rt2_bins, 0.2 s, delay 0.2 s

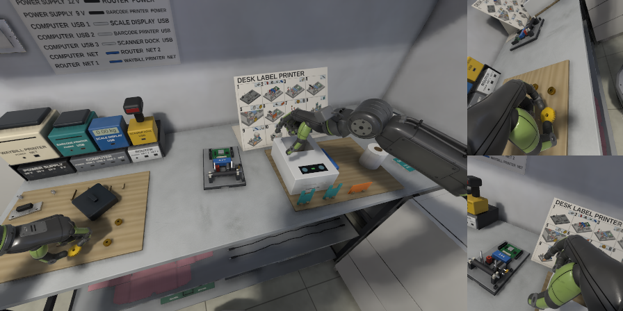R 552 -148 1019, 10 45 -89, 93 27 24, 46, tips 15 4 125, 15 85 125, 6 44 75, -10 40 66, -21 39 60. L 295 411 859, 2 -1 -100, -69 72 -2, 12, tips 17 -28 107, 18 -65 108, 6 -45 63, -10 -43 56, -22 -42 51. Base. Head 0 44. Camera 104 1 1378, 72 0 -69, 0 -100 0

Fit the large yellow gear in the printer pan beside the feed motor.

0 116 164 129 143 134 127 176 128 129 128 128 123 128 128 128 128 128 128 128 128 128 128 136 113 158 119 120 120 255 128 128 128 128 128 128 128 128 128 128 128 128 128 128 128 128 128 128 128 128
